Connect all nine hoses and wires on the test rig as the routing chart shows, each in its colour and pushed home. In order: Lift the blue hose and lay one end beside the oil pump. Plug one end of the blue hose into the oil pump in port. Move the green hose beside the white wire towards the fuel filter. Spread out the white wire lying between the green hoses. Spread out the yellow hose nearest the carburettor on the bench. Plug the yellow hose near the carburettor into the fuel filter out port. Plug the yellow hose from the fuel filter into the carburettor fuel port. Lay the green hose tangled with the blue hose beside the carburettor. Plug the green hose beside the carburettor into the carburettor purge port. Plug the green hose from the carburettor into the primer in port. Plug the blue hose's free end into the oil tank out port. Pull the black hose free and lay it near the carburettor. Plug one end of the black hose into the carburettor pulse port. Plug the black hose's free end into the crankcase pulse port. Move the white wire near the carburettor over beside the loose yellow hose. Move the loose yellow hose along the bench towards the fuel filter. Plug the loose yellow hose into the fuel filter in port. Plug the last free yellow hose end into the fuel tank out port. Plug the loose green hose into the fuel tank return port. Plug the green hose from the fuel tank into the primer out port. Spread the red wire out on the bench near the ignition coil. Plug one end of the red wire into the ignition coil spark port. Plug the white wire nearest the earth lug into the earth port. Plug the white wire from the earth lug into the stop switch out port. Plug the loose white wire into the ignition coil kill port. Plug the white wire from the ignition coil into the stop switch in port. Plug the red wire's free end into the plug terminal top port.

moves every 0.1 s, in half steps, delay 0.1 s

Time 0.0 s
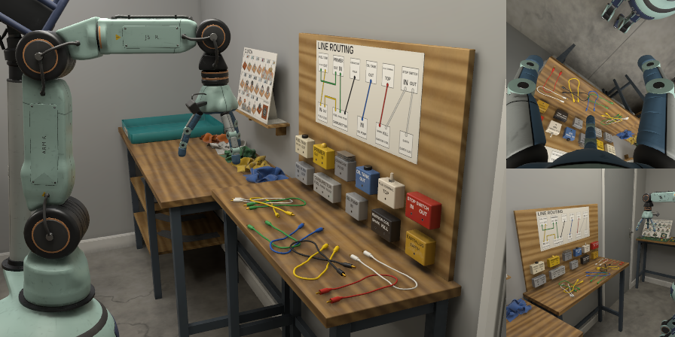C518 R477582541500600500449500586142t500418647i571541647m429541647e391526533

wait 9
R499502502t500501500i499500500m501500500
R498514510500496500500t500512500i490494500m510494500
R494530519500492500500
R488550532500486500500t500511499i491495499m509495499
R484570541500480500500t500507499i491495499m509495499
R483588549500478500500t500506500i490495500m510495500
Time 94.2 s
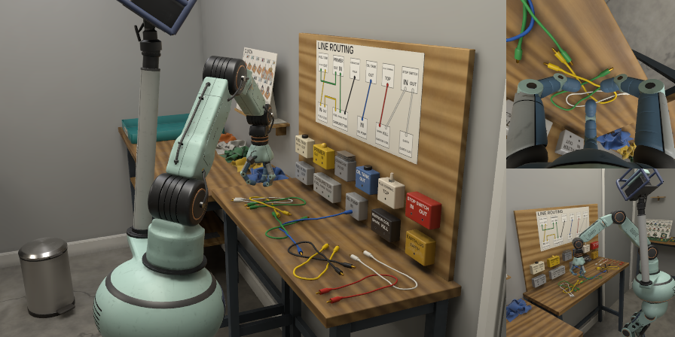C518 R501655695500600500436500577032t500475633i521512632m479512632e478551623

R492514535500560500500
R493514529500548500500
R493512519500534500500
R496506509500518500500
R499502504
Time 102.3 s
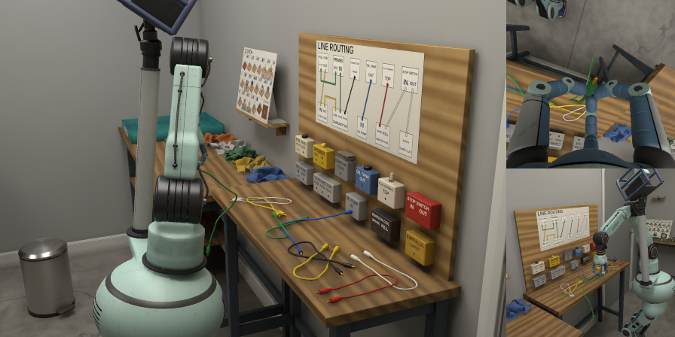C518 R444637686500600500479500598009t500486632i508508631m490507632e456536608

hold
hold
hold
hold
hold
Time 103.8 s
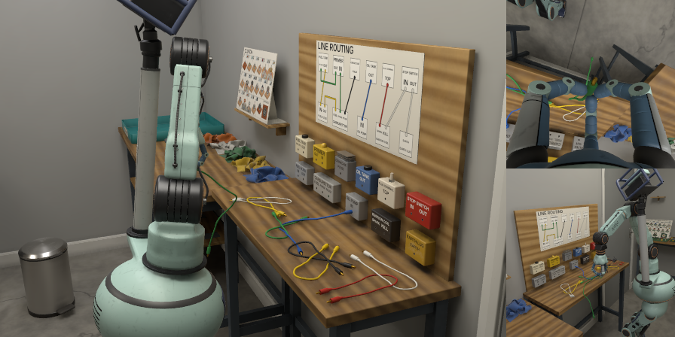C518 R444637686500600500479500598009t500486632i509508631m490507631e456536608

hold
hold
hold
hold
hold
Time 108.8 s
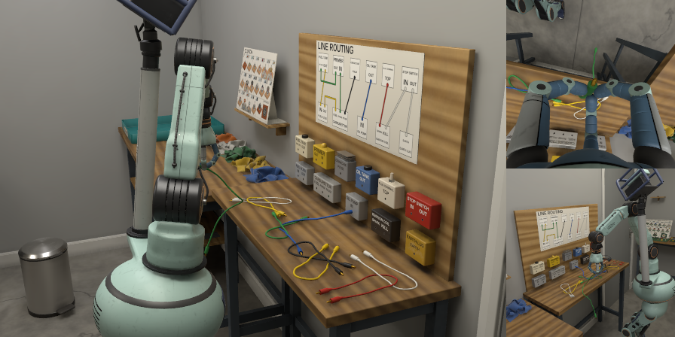C518 R456637687500600500495500600009t500486632i509509631m490507632e459537609

R581478505499540498500
R575462497500544498500
R562444490500544498500
R549432483500542500500m503499498
R534424479500540500500
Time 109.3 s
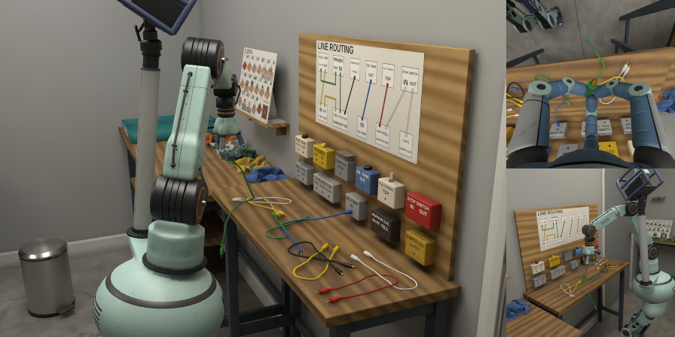C518 R475627687500600500533500594009t500486632i509509631m490507632e465536606

R526420477500540498500
R524420477499540498500i493493493
R524420477498538500500
R524420477500542502500t500505497m505498497
R524420479501544502500t500506496i492492492m506498496
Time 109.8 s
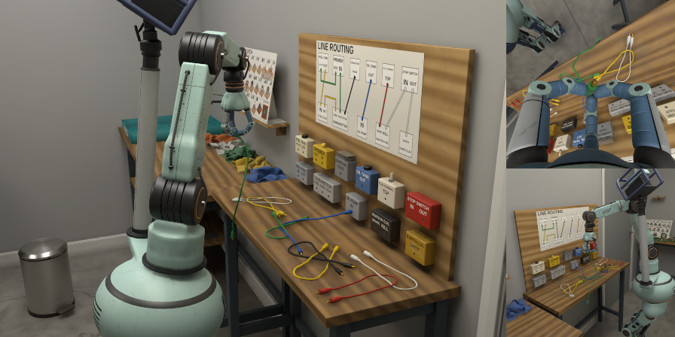C518 R483605681500600500566500575009t500487632i508509631m491507632e465533597

R525420483502548500500i493492493m504498497
R525422490502550500500i492491492m505497496
R526428494503550503500m506497495
R527434498505550503500
R527444500504550501500
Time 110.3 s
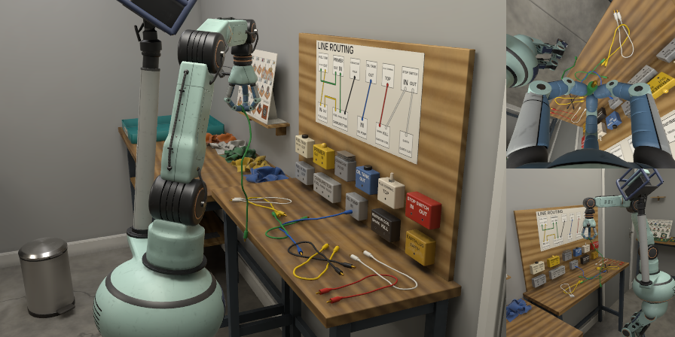C518 R489584677498600504593500538009t500487632i508509631m491508632e466531592

R526452504504550501500
R526462510504550501500
R530472513502550500500
R531482516502552499500
R533492518502550499500
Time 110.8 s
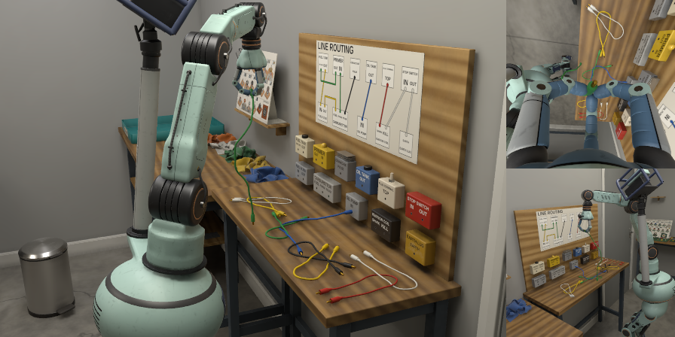C518 R497573680500600508600501490009t500487632i508509631m491508631e468532595

R534500522500550498500
R535508525500550500500
R535510525500550500500
R536510523500550498500
R532510522500546498500
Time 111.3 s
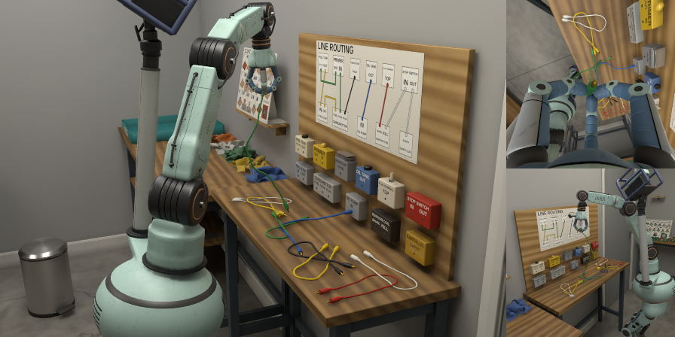C518 R507574686504600507584500446009t500487632i508509631m491508631e472537603

R528508519500540500500
R521506513500528500500
R513504507500518498500i493492493m504498497
R505502503500510498500t500504497i495492494m502499498
hold
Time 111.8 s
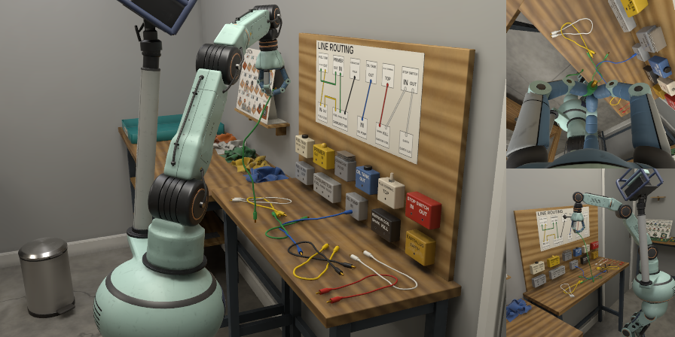C518 R513576689507600506565500424009t500487632i508509631m491508631e475541610

hold
hold
hold
B500501500
B500505500
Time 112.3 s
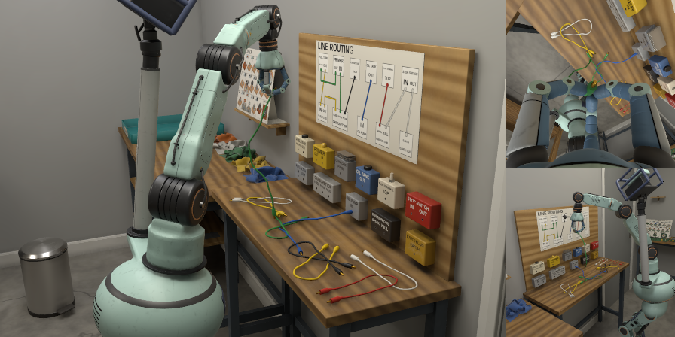C518 R513576690507600506564500424009t500486631i508509631m491507631e475541611

B500510500
B501515500
B501519500
B501523500
B501528500
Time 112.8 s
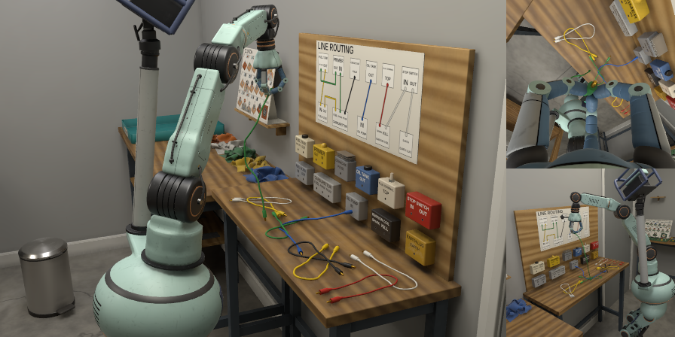C518 R511576696507600506565500424009t500486631i508509631m491507631e473541616

B501531500
B501533500
R500500502 B501534500
B501536500
B501537500
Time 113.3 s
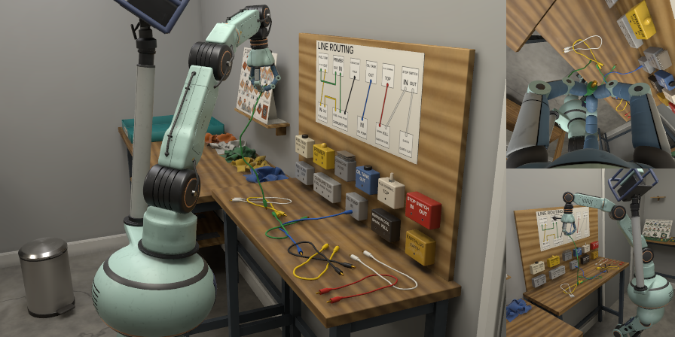C518 R505576711507600506565500424009t500486631i508509631m491507631e468541632

B502537500
B502536500
B501534500
B501533500
B501531500
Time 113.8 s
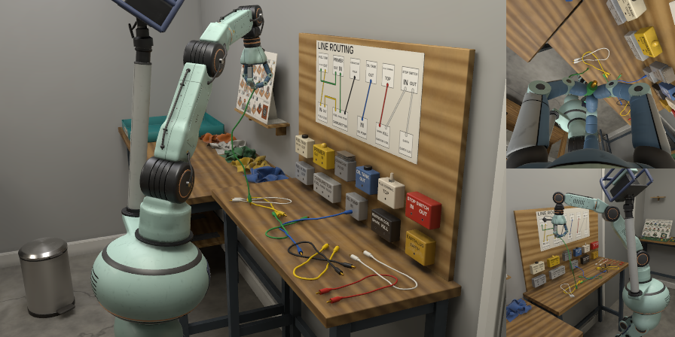C518 R499576732507600506564500424009t500486631i508509631m491507631e462541651

B501528500
B501523500
Rm501498499 B501519500
B500515500
B500510500
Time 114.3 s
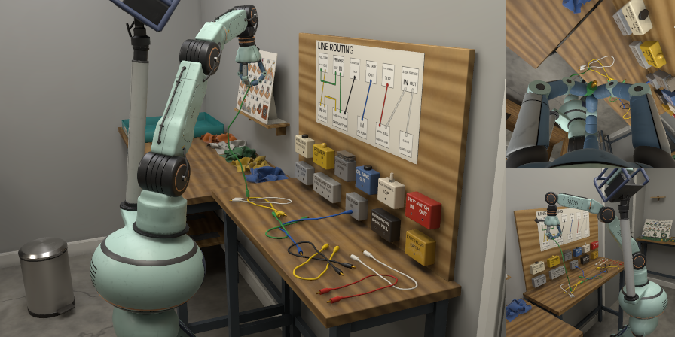C518 R495576744507600506564500424009t500486631i508509631m491507631e457541665

B500505500
hold
hold
hold
hold
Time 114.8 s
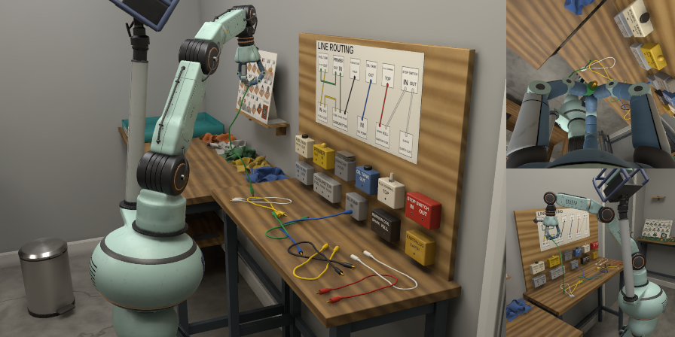C518 R494576746507600506564500424009t500486631i508509631m491507631e456541667

hold
hold
hold
hold
hold
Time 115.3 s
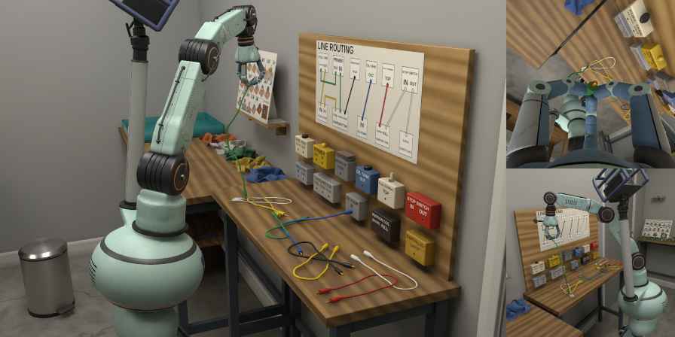C518 R494576746507600506564500424009t500486631i508508631m491507631e456541667

hold
hold
hold
hold
hold
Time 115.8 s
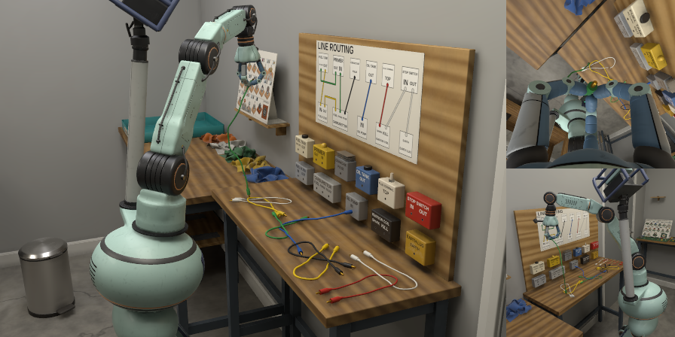C518 R494576746507600506565500424009t500486631i508508631m491507631e456541667

hold
Rt500505498i496491495m502499499
hold
hold
hold
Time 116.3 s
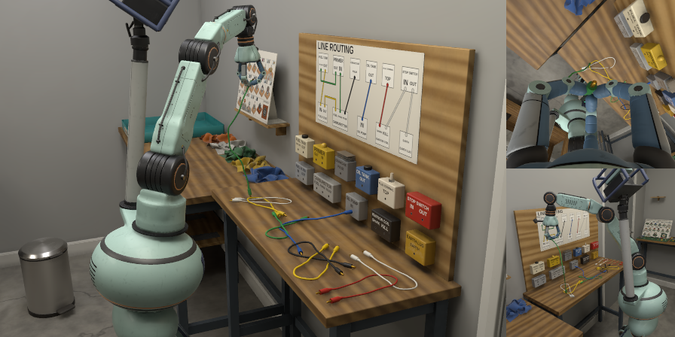C518 R494576746507600506565500424009t500486632i508508631m491507631e456541667

hold
hold
hold
hold
hold
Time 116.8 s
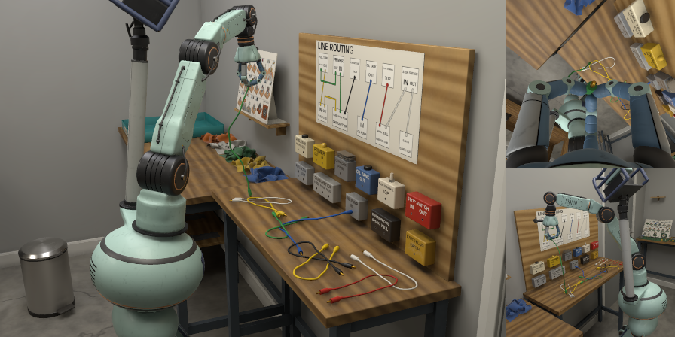C518 R494576746507600506565500424009t500486632i509508631m491507631e456541667

hold
hold
hold
hold
hold
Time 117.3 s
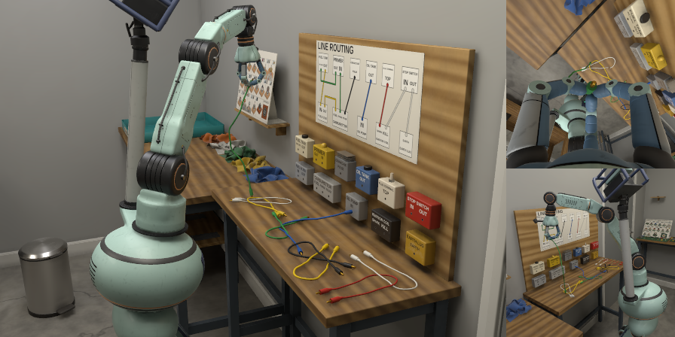C518 R494576746507600506565500424009t500486632i509508631m491507631e456541667

hold
hold
hold
hold
Rt500506496i495491493m500500499
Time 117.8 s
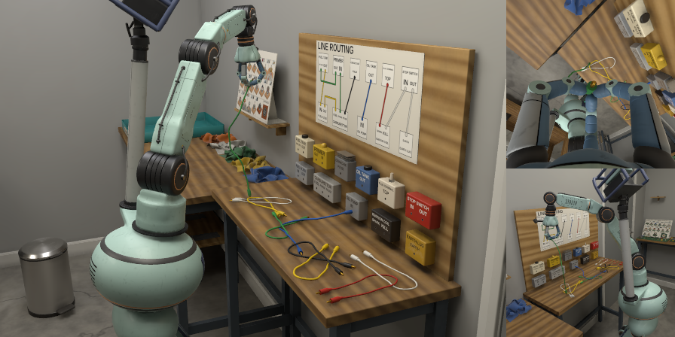C518 R494576746507600506565500424009t500486632i509508631m491507631e456541667

hold
hold
hold
Rt500506497i495492494m503497497
R499498504502496499500
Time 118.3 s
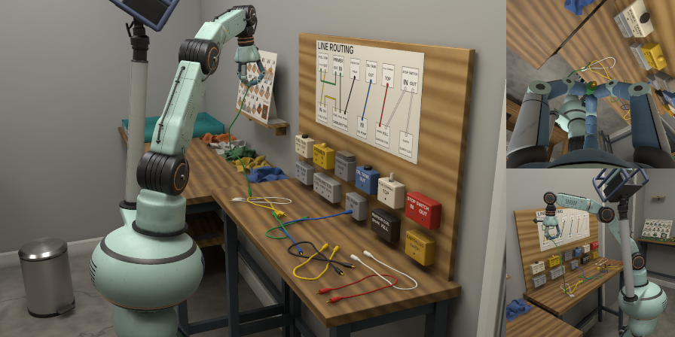C518 R494576746507600506565500424009t500486632i508508631m491507630e456541667

R500494508506488493500m502498499
R500490516511480488500
R500486527516470485500m501499500
R500482533520464484500
R502480533525460483500
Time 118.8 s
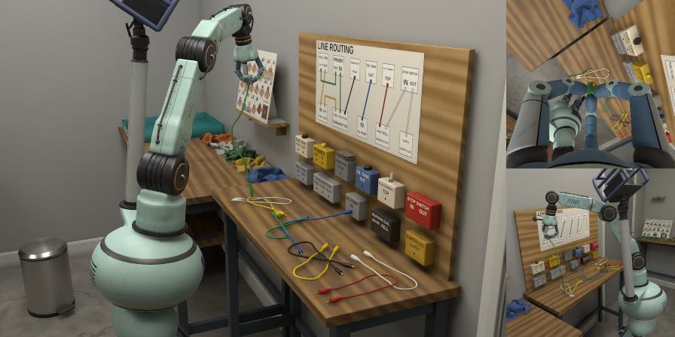C518 R494574750513598515575500434008t500486632i509508631m491506630e454539665

R502480533527460484500t500507496i494491493m502498499
R502478535528460486500t500507495i493491492m503498498
R506480536529458489500t500508494i492490491m504497497
R508484537529458491500
R508488537529458492500
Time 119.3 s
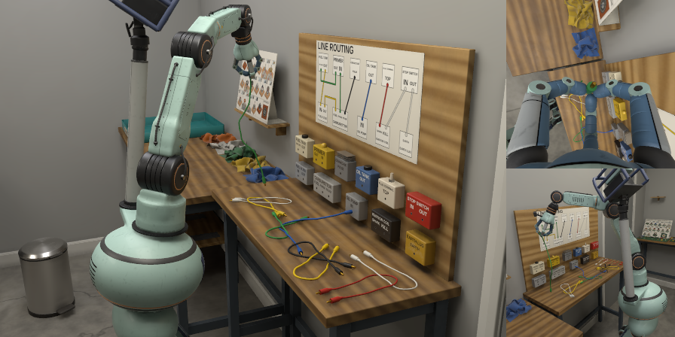C518 R495568761515589543594500467008t500486632i509508631m491506630e452535656

R507498539528456496500
R508516537519460498500
R507546530504470499500
R501566523494482501500t500507496i494491492m502499500
R487570509485494501500t500506496i495492493m500500501
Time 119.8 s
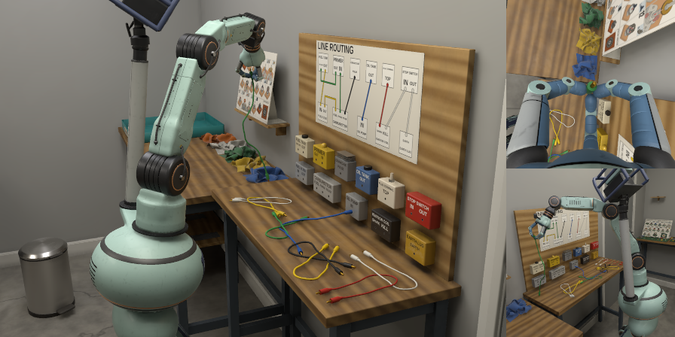C518 R496573771498580560600500504008t500486632i508508631m491506630e456536657

R476568498484502500500
R469568491482506500500
R468566488482508500500
R464562487482510500500t500507496i494491493m502499499
R462562487482512500500i493491492
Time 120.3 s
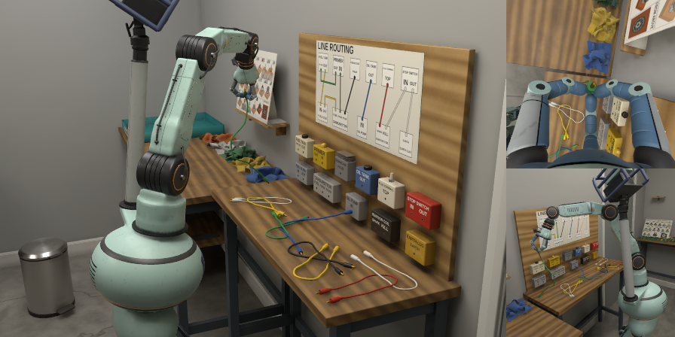C518 R489592770499589547600500501008t500486632i509508631m491506631e455538661

R462562487480512499500t500508495i493490491m504498498
R464564487481514502500
R468566488481514502500i492490491
R472566489481516502500t500506497i495492494m501500500
R476568490483520504500
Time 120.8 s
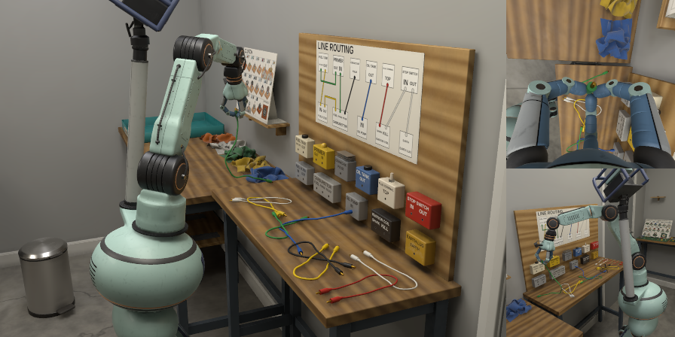C518 R480610766504595530599500488008t500486632i509508631m491506631e452538664

R481570493483524504500t500506496i495492493
R489572493483526504500
R495572497485528505500
R502574499486532505500
R508576502488536505500
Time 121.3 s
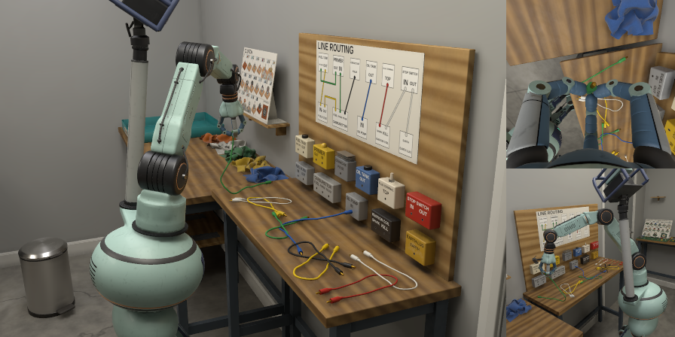C518 R476630764505599514593500464008t500486632i509508631m491506631e453543673

R512574503488536505500
R516572504490536506500i494492493m501500499
R521570505492536506500t500507495i493491492m502499498
R526568504495536505500t500508495i492491491m504498497
R527568507495536503500i492490491
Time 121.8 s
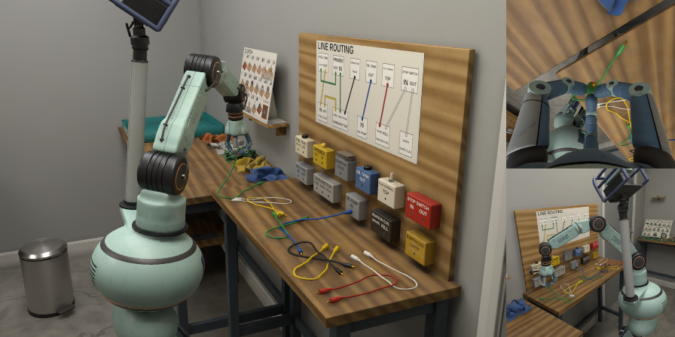C518 R480648764502600504578500437009t500486632i509508631m491506631e457554684

R531566507497534503500
R535566508497534503500
R539564509500534502500t500506496i495492494m501500500
R540562514500532500500
R538560513500530498500i494492493
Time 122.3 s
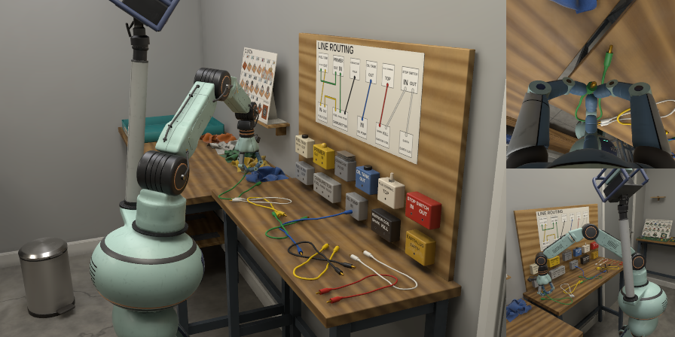C518 R490668767499600500550500414009t500486632i509508631m491506631e463566692

R534556512500526498500
R523546508502518499500
R510534502502508499500i495492494
R504520501
R500512500500500500500i497492496m502499499
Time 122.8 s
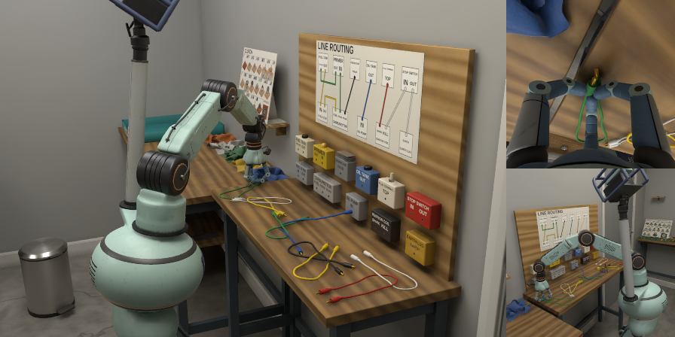C518 R496679769500600500535500406009t500486632i507509629m491507631e468576697

Rt500507496i496492496m503498498
Rt500508495i496491496m504497497
Rm505497496
hold
R500500500500500500500
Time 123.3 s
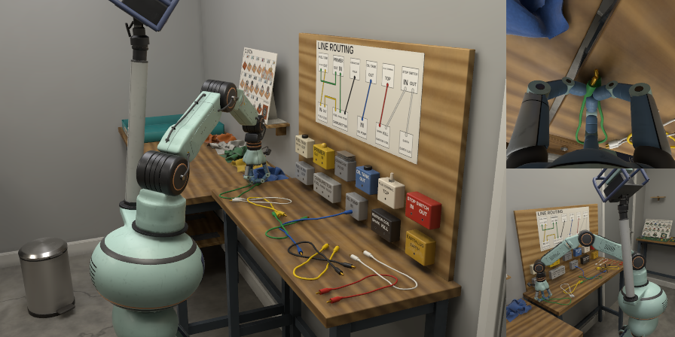C518 R496679769500600500535500406008t500486631i507509628m491507631e468577697

hold
hold
R500502500
R500500500
hold
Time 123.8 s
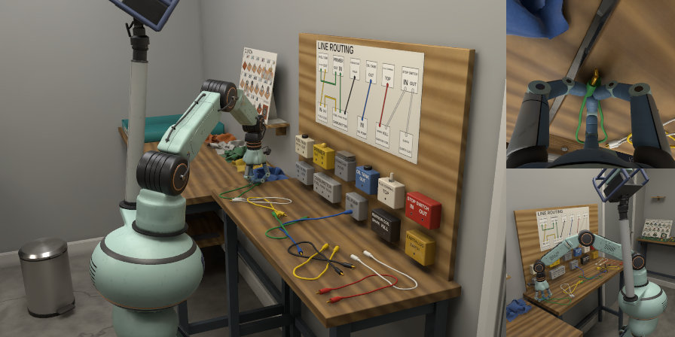C518 R496679769500600501535500406008t500486631i507509629m492508631e468576697

Rt500508495m505495496
hold
Ri495492496
Rt500504498i498496498m502498498
Rt500499500i501500500m500501500
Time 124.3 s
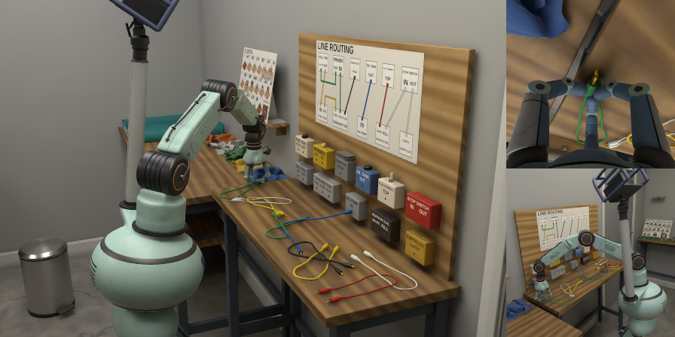C518 R496679769500600500535500406008t500486631i507509629m492507631e468576697

Rt500497500i502501500m498501500
Rt500495500i504502500m496502500
Rt500490501i510504501m489505500
Ri512504502m490504501
Rt500495500i513503503m492503501
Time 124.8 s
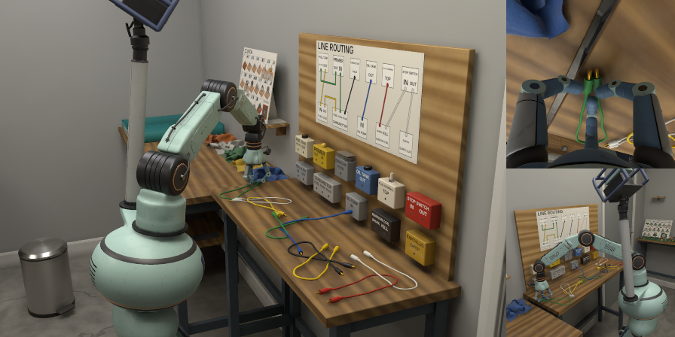C518 R496679769500600500535500406022t500478632i513511629m486511631e468576697

Rt500499500i511502503
Ri509501503m498500501
Ri507501503
R500498500i504501503
R500488500i497499500
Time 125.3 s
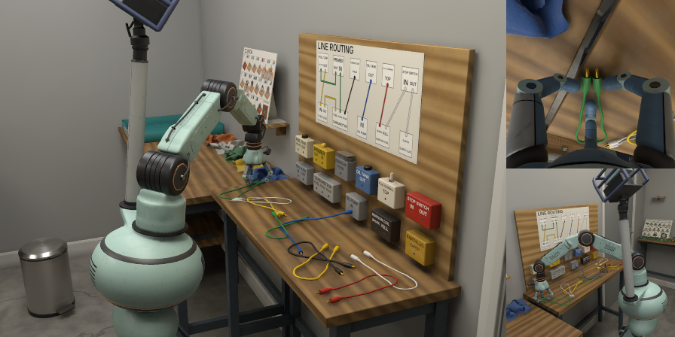C518 R496679769500600500535500406035t500475632i526513633m480512632e468576697

R500474500i495499499m499500500
R500458500
R500450500
R500450500
R500454502
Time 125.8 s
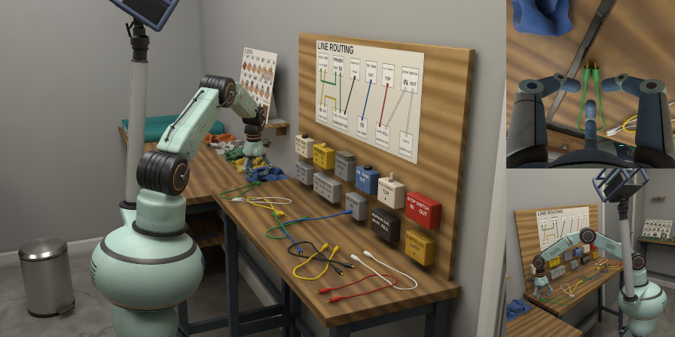C518 R496670769500600501535501406034t500475632i522513633m479512632e467572695

R500466500
R500480500i499500500
hold
hold
hold
hold
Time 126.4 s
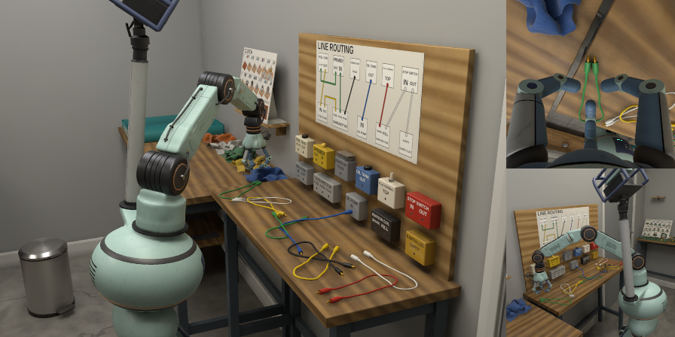C518 R496663769500600501535500406033t500476632i521512633m479512632e466569693

R498498493500490500500
R495494485500476500500
R494490474500460500500
R492486465500444500500
R489484458498434501500
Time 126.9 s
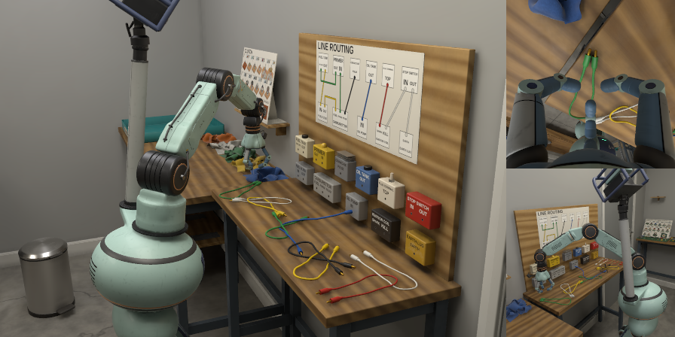C518 R495662765500600501555500417033t500476632i521512633m479512632e466566691

R488484456498428501500
R488486456500424500500
R488488456500424500500
R489490452500424500500
R488492454500426500500
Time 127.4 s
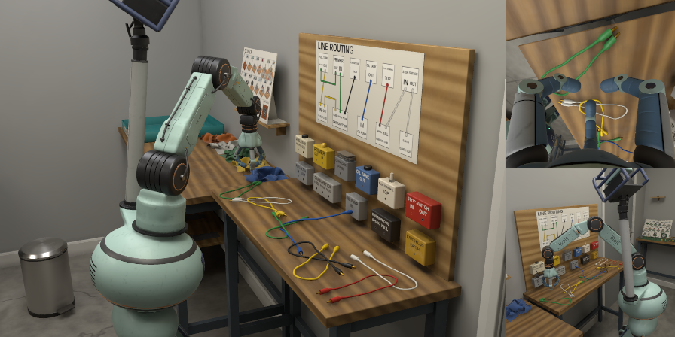C518 R492658753500600501596500471033t500476632i521513633m479512632e464555682

R488494454498424500500
R488494454498424501500
R490494456498424501500
R490494456500424500500
R490496456500424500500
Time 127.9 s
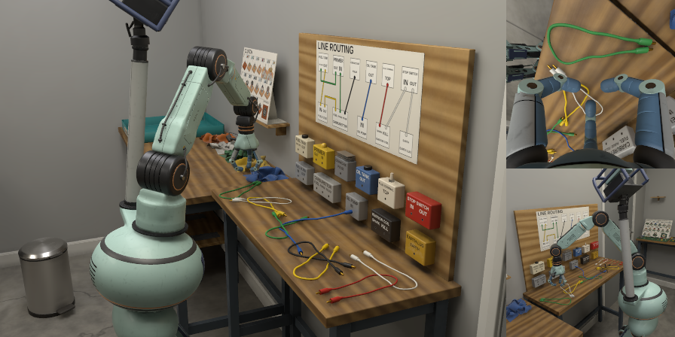C518 R489656742500600500594500535033t500476632i521513633m479512632e462547674

R488500456498424500500
R488504456498426500500
R490508456498426501500
R491510461500432502500
R492512465500440500500
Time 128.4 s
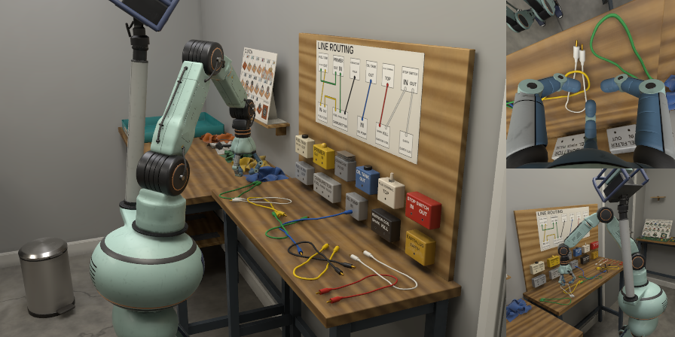C518 R486657729500600500543500590033t500476632i521513633m479512632e459542666

R494510474500454500500
R496506483498470500500
R500504492500486500500
hold
R500500500
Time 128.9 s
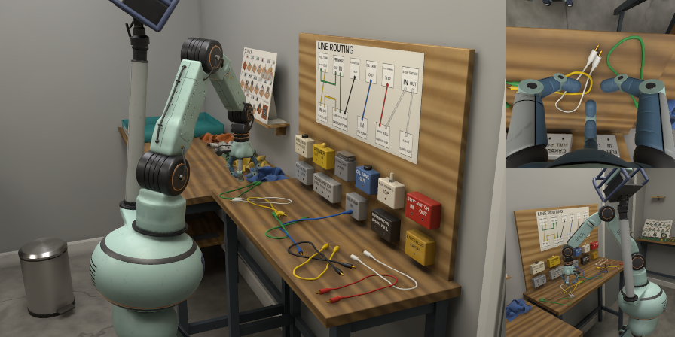C518 R485659723500600500513500599033t500476632i521513633m479512632e459540663

hold
hold
hold
R495512497
R489528495
R481544491500498500500
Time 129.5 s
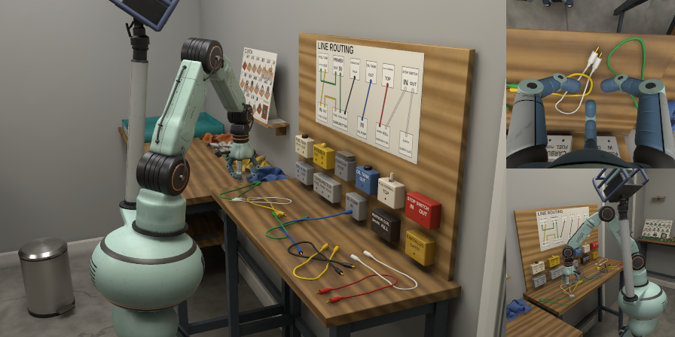C518 R484661723500600500514500599033t500476632i521513633m479512632e459540663

R476556490
R476558490500498500500
R480554491500498500500
R487546495
R493538496
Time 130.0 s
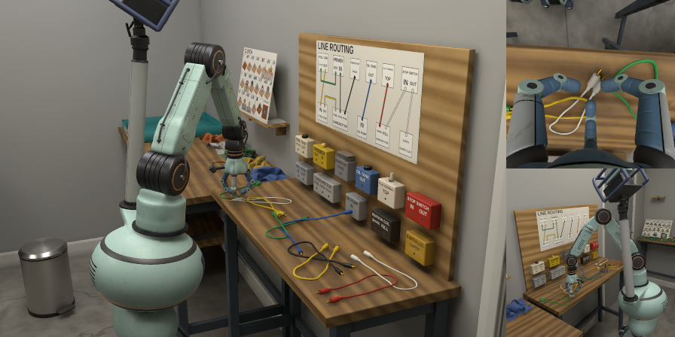C518 R478675721500600500512500599033t500476632i521513633m479512632e460544669

R496528499
R498520500
R498512500
hold
hold
